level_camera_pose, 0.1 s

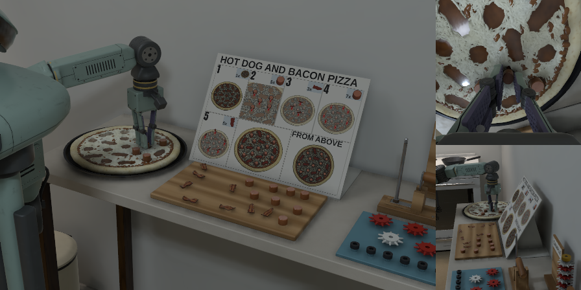R -177 669 1523, 0 100 0, 78 0 62, 16. Camera 711, 1 41 91, 100 -3 0
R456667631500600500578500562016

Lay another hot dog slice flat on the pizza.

R456667631500600500578500562027
